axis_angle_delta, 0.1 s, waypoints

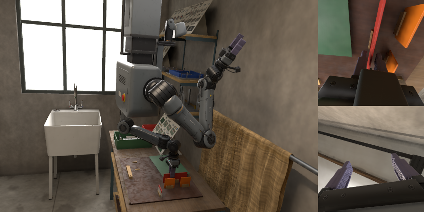R 395 -308 962, 26 -46 85, 53 80 27, 94. L 283 31 70, 0 0 -100, -13 -99 0, 22. Base. Camera -411 -1240 914, 39 89 -25, 92 -38 8

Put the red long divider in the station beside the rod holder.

right position: 0.0 0.0 0.0; rotation: -0.97 0.06 -0.22 0.3
left position: 0.1 0.0 0.0; rotation: -0.59 -0.78 0.21 0.1; gripper: 0.0
base: 0.0 0.0 0.0
